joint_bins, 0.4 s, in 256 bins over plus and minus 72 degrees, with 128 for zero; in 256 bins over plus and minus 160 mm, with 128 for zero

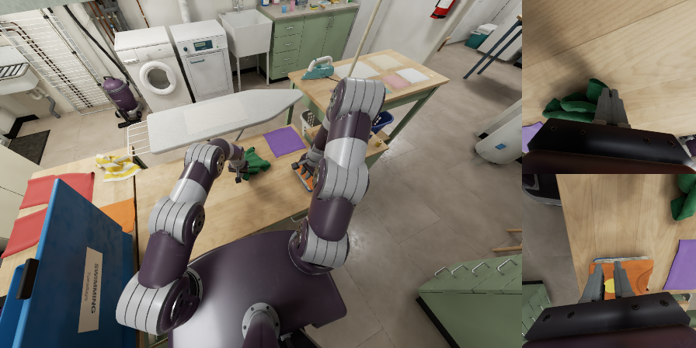R joints 29 39 2 121 12 14 32, 383 -358 953, 9 1 -100, 95 29 9, 20. L joints -29 68 7 66 -4 30 9, 536 -69 858, 15 -4 -99, 39 92 2, 3. Torso joints 780. Base. Camera 11 -23 1643, 53 -16 -83, -29 -96 0

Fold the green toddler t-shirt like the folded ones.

128 128 128 128 128 128 128 55 133 108 134 149 133 121 103 6 128 128 128 128
